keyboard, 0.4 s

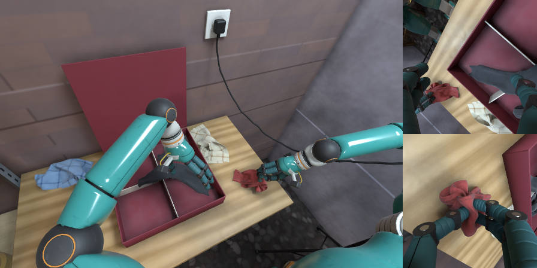R 285 644 358, -57 82 3, -82 -57 4, 3, tips 0 -9 144, 12 11 146, -12 12 146. L 9 540 294, 33 93 -19, -81 38 45, 120, tips 0 70 145, 12 -68 146, -12 -68 146. Base. Camera 1447, 6 75 65, 100 -8 0

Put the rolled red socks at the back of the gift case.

R> a9 r3 j9 x3 L> x1
